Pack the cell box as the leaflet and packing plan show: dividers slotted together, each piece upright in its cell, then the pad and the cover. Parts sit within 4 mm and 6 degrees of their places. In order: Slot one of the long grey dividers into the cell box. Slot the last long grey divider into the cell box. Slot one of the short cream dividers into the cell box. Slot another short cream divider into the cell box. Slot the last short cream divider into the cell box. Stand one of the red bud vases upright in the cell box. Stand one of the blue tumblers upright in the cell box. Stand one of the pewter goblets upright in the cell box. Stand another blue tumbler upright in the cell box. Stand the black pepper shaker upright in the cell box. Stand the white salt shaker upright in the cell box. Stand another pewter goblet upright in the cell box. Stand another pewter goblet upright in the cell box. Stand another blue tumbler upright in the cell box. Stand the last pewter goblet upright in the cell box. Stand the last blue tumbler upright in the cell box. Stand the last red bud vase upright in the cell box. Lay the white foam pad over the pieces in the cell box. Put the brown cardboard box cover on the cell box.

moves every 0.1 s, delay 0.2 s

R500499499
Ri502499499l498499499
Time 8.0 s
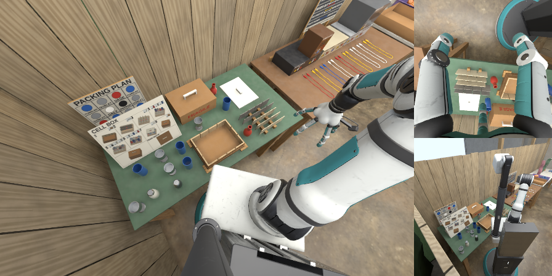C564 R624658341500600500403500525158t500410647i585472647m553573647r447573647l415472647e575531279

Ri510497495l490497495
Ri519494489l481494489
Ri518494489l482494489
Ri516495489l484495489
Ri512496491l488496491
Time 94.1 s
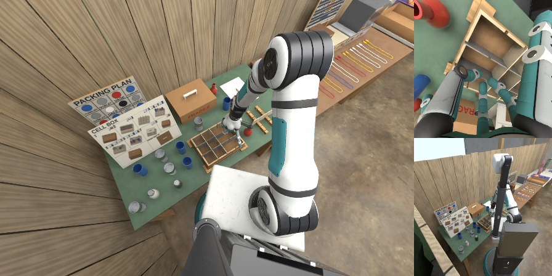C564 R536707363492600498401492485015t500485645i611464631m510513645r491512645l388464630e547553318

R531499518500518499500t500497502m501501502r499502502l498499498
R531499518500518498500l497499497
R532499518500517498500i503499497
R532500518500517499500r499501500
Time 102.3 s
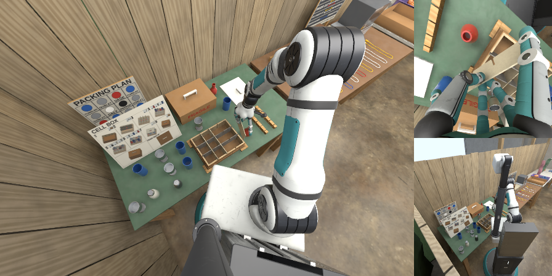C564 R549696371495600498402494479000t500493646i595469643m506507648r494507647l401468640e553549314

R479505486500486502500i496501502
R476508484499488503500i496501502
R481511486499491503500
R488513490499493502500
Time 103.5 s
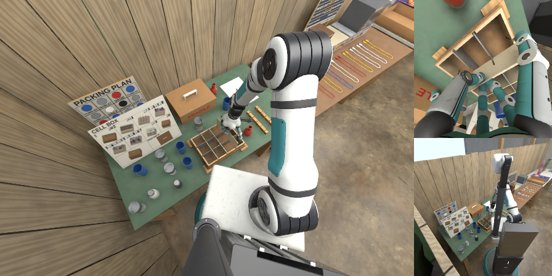C564 R532706362491599494416489447000t500493646i589471645m506507648r494507647l401468640e545553318

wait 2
Rm488487489r512488489
hold
R501500499
R501501499501500499500
R501502499501500498500
R501503499501500498500
R501503500501500498500
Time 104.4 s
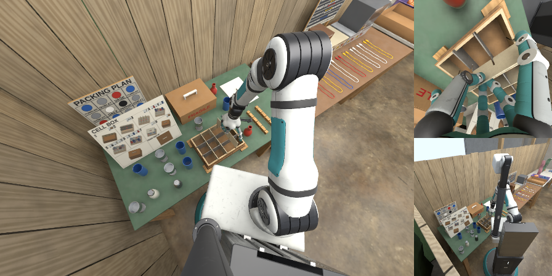C564 R533706362492600495416490446000t500494646i589471645m506507648r494507647l401468640e545554318

R501502500501500498500
R501502500
R500501499501500499500
hold
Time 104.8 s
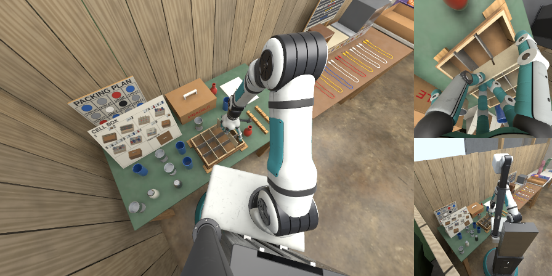C564 R533708362495600496416493446000t500494646i589471645m506507648r494507647l401468640e544554319

hold
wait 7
R501500498
R500501498
R500501498
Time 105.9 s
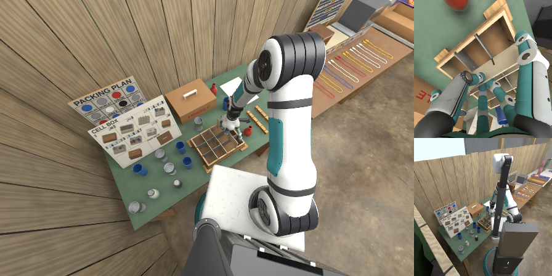C564 R533708362496600497416495446000t500494646i589471645m506507648r494507647l401468640e543555319

R501501499
R501501499
R501501499
hold
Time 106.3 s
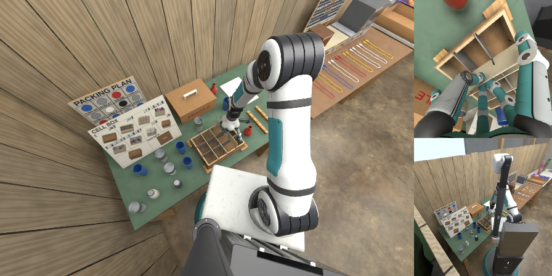C564 R533709362496600497416494446000t500494646i589471645m506507648r494507647l401468640e543555319

R500500500
R500501500
R500502499
R501502498
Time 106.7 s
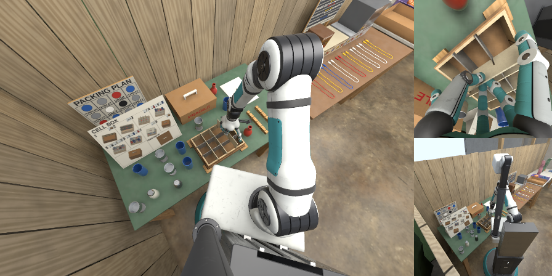C564 R533710362496600497416494446000t500494646i589471645m506507648r494507647l401468640e543556320

R501501498
R501501498
R501502499
R501502499
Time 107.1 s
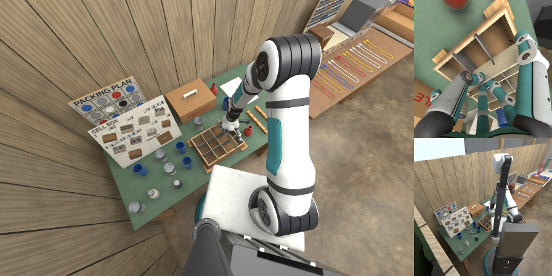C564 R533711362496600497416495446000t500494646i589471645m506507648r494507647l401468640e543556320

R501503499
R501504499
R501504499
R501503499
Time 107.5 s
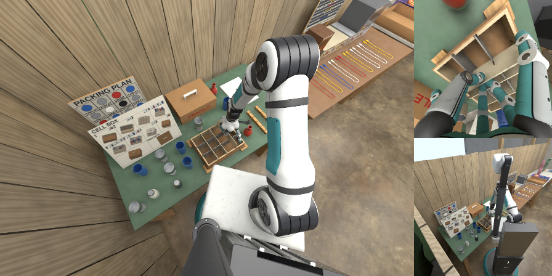C564 R533712362496600497416494446000t500494646i589471645m506507648r494507647l401468640e543557321

R502502498
R501502498
R501503499
R501503499
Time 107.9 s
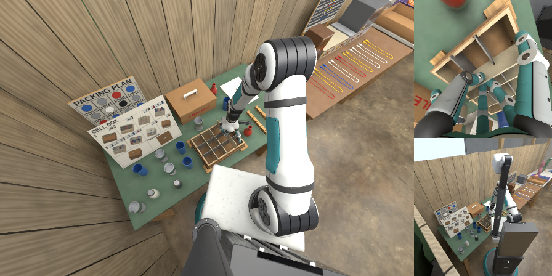C564 R533714362496600497416494446000t500494646i589471645m506507648r494507647l401468640e543559322

R501503499
R501502499
R501502499
R500502499
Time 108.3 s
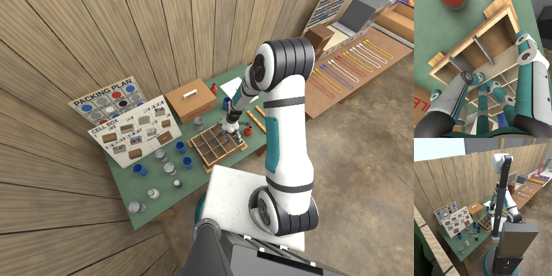C564 R533716362496600497416494446000t500494646i589471645m506507648r494507647l401468640e543560323

R500502499
R500502500
R501502500
R501502499
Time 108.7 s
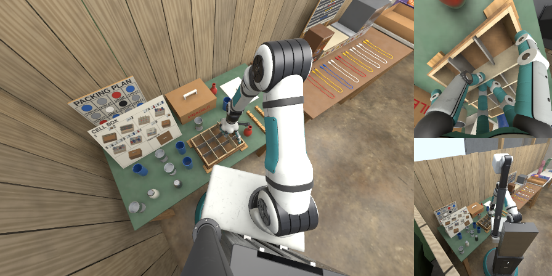C564 R533717362496600497416494446000t500494646i589471645m506507648r494507647l401468640e543561324

R501503499
R501503498
R501503498t501515491m487487489
R501504498
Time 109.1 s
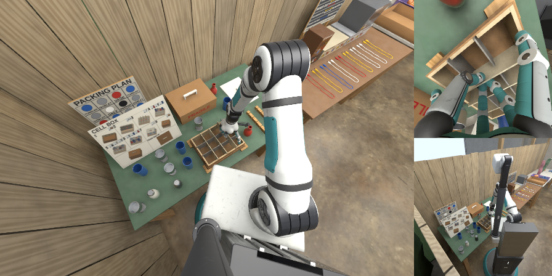C564 R533719362496600497416494446000t500494646i589471645m506507648r494507647l401468640e543562325

R501504499
R501503499
R500501498
hold
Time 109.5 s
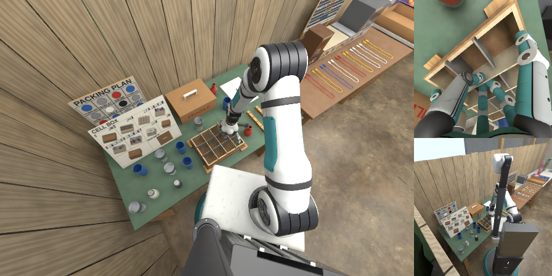C564 R533721362496600497416494446000t500494646i589471645m505507648r494507647l401468640e542564326

hold
R501499499
hold
Rt501509494m492492493r508492494
Rt500502499m499498499r501499499
Rt500499500m500501500r500501500
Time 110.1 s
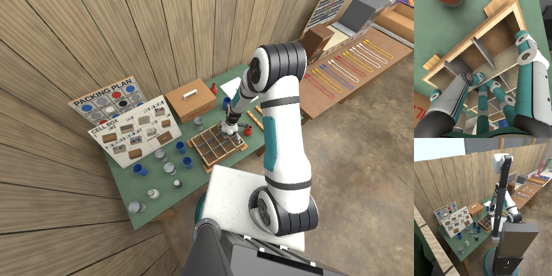C564 R533721362496600497416495446000t500494646i589471645m505507648r494508647l401468640e542564326

hold
Rt500499499m500500499r500500499
Rm500500499r500500499
Rt500496499m502503499r498503499
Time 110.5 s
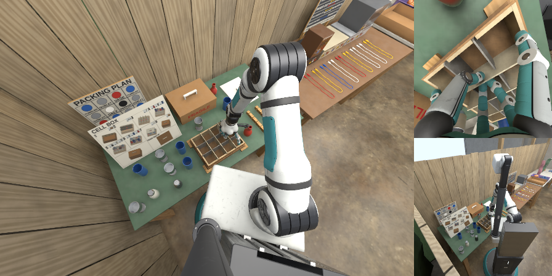C564 R533721362496600497416495446005t500492646i589471645m507509649r493509648l401468640e542564326

Rt500491500i511497494m504505499r497505499l494498495
Rt500488501i515495491m505507499r495507500l491497493
Rt500492501i516495490r497505500l493497495
Ri512496491r498503500
